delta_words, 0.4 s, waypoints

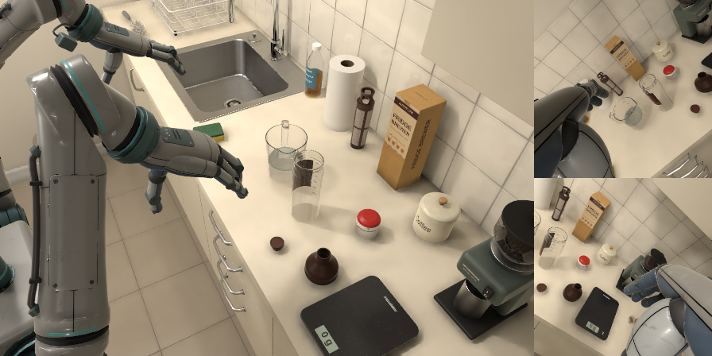R -101 435 405, 0 100 0, 91 0 41, 93, tips 15 -10 122, 21 103 119, 4 105 123, -13 105 119, -28 101 98. L -247 457 700, 0 100 -1, -92 0 -40, 93, tips 15 37 105, 21 -131 99, 4 -132 103, -13 -133 100, -32 -124 77. Camera 916, 0 71 70, 100 0 0

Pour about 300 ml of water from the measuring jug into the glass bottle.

R right 0 L right 26 down 15 near 9 tipnear 6 cw 3 tipright 3t500500500i500500500m500500500r500500500l500500499
